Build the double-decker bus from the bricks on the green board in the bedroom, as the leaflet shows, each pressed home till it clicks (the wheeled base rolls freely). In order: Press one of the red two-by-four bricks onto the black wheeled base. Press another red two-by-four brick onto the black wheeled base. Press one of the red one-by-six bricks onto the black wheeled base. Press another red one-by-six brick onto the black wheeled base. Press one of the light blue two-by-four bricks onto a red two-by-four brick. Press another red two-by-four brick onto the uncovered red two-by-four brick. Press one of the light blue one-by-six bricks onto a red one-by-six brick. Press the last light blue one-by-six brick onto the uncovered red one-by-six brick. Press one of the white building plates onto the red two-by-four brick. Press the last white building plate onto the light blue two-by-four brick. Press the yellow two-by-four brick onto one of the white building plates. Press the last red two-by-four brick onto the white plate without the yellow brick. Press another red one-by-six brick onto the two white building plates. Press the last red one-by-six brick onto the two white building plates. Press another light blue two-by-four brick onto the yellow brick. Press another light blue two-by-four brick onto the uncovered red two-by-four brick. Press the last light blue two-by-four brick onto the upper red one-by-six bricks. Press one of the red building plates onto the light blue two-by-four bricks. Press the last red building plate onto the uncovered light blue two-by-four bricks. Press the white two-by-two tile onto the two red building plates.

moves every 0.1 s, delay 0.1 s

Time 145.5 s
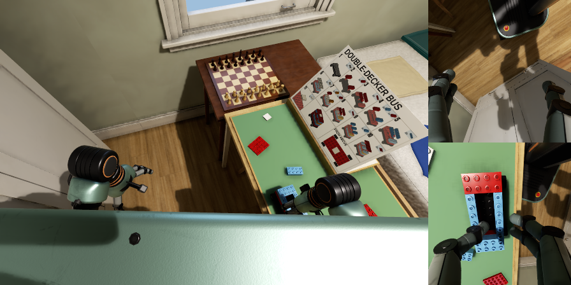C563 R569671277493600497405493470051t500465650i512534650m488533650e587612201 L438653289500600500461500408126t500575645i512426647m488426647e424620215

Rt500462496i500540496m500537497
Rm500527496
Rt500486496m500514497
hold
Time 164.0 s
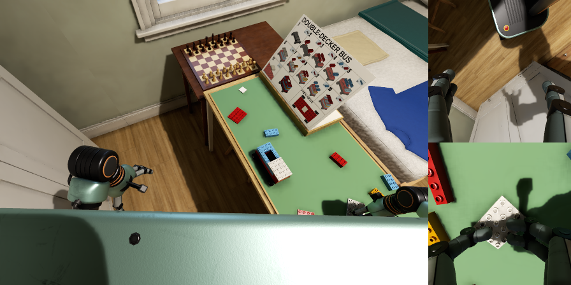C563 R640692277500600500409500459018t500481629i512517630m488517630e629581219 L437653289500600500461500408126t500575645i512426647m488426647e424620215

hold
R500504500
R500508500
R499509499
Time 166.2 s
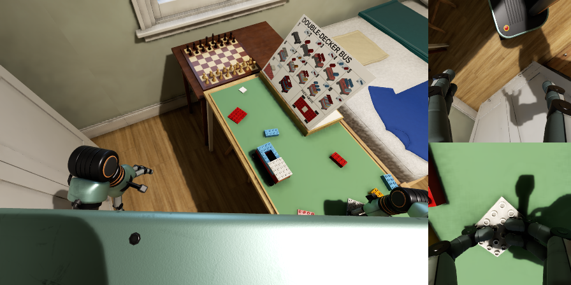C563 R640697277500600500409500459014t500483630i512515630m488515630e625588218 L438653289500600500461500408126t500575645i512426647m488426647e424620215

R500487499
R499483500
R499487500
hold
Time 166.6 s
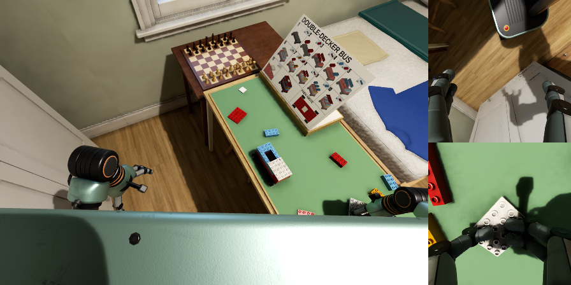C563 R640693277500600500409500459014t500483630i512515630m488515630e629581219 L437653289500600500461500408126t500575645i512426647m488426647e424620215

hold
hold
R498494500500501500500
R496490501500503500500
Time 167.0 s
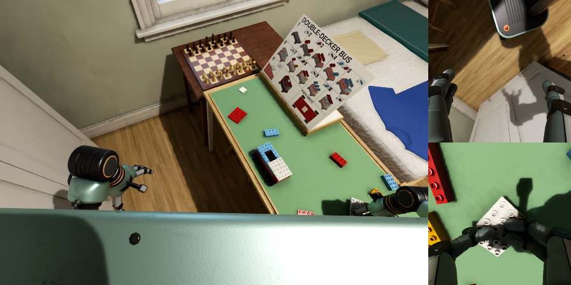C563 R640692277500600500409500460014t500484630i512515630m488515630e629581219 L437653289500600500461500408126t500575645i512426647m488426647e424620215

R492485505500506500500
R486483508500510500500
R480483513500515500500
R475484516500519501500
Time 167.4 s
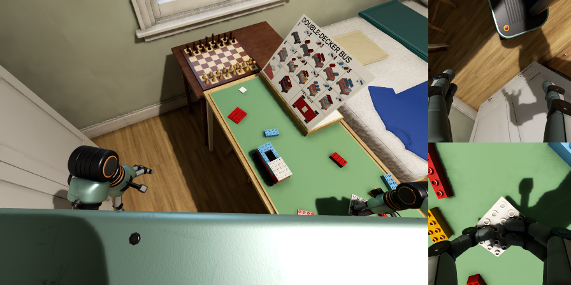C563 R636686280500600500405500470014t500484630i512515630m488515630e633575221 L437653289500600500461500408126t500575645i512426647m488426647e424620215

R472486518500521501500
R471487519500522500500
R470489519500523500500
R470491519500523500500
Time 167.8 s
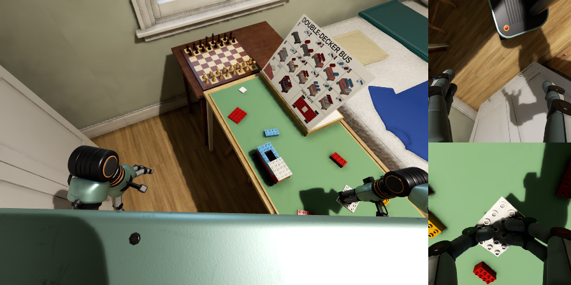C563 R625681287500600500400500499014t500484630i512515630m488515630e632577222 L437653289500600500461500408126t500575645i512426647m488426647e424620215

R470492519500523500500
R470493520500523500500
R471493520500523500500
R471494519500523500500
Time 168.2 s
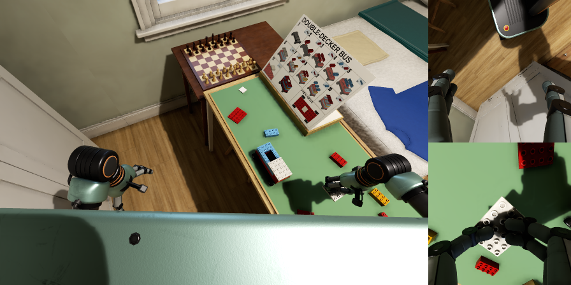C563 R613678296500600500405500531014t500484630i512515630m488515630e625590221 L437653289500600500461500408126t500575645i512426647m488426647e424620215

R470494519500523500500
R470494519500523500500
R470494520500523500500
R470495520500523500500
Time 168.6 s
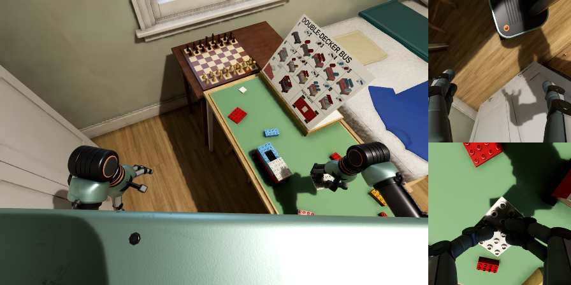C563 R601676304500600500420500561014t500484630i512515630m488515630e613605225 L437653289500600500461500408126t500575645i512426647m488426647e424620215

R470496519499522500500
R470496519499523500500
R471496519500523500500
R471496519500523500500
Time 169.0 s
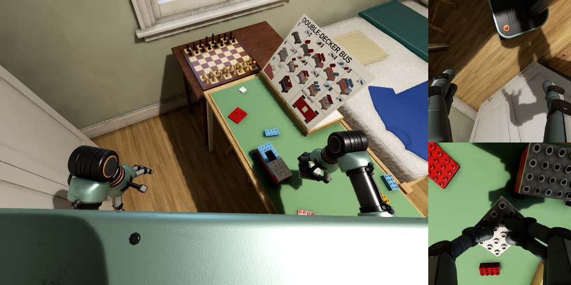C563 R588674313499600499448500585014t500484630i512515630m488515630e593619234 L438653289500600500461500408126t500575645i512426647m488426647e424620215

R471496519500523499500
R471496519500523499500
R470497519500523500500t500505496i500497499
R471497519500522500500
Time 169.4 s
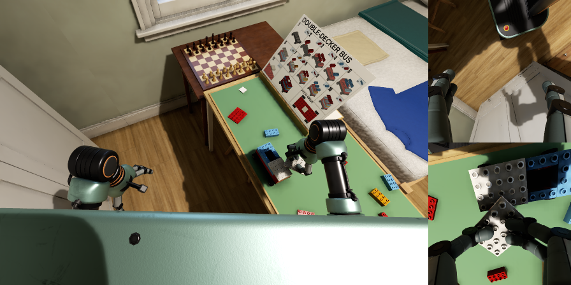C563 R578673320500600499474501597014t500484630i512515630m488515630e581624241 L438653289500600500461500408126t500575645i512426647m488426647e424620215

R471497519500522500500
R471497519500523500500
R472498518500522500500
R473499517501521500500
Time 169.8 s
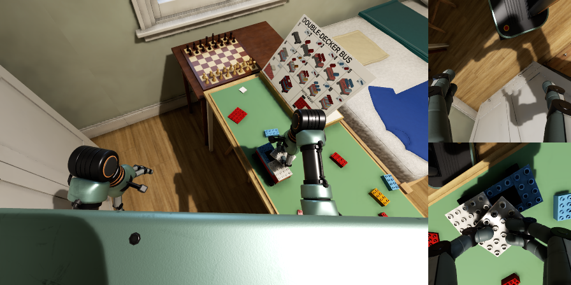C563 R566673328499600499507501600014t500484629i512515631m488515630e566625249 L438653289500600500461500408126t500575645i512426647m488426647e424620215

R478500514501518499500
R483500511500514500500
R488501507500509500500
R493501505500506500500
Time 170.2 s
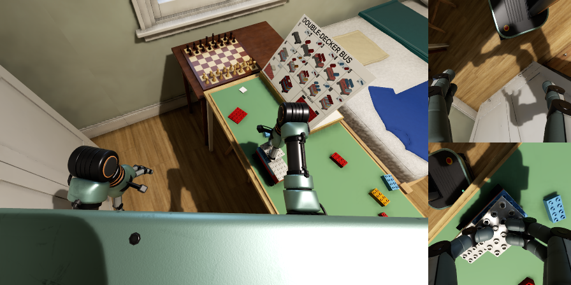C563 R557673334499600499530501595014t500484629i512515631m488515630e556625255 L438653288500600500461500408126t500575645i512426647m488426647e425620214

hold
R499500500
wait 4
R502499499
hold
